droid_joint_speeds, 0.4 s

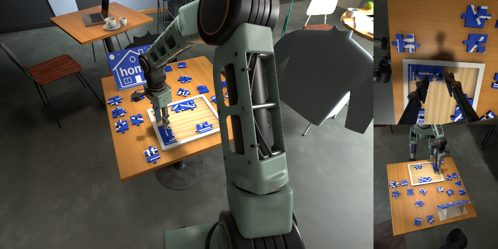R joints 3 40 26 96 -22 49 -90, 532 145 77, 0 0 -100, 84 54 0, 40. Torso joints 280. Base. Camera -3 123 663, 65 -10 -76, -16 -99 0

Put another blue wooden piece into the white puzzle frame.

[-0.42, 0.26, -0.02, -0.59, 0.00, 0.31, 0.29, 0.71, 0.000, 0.000, 0.000, 0.000]
